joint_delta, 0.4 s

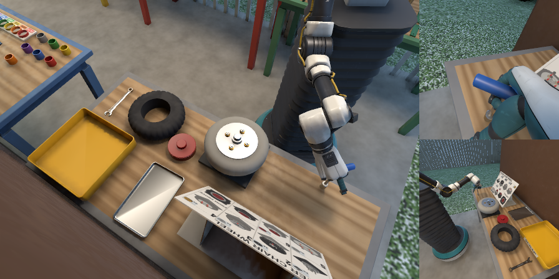R joints 27 1 75 32 -72 -12, 569 -131 102, -12 37 -92, 95 30 -1, 67, tips 15 -12 123, 21 34 76, 4 106 125, -11 39 58, -22 39 54. Torso joints 462. Base. Camera 921 -519 887, -51 -3 -86, -3 100 -1

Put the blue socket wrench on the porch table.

R502497480492509498499t500500500i500499500m500500500r499502499l501502499 B500500500
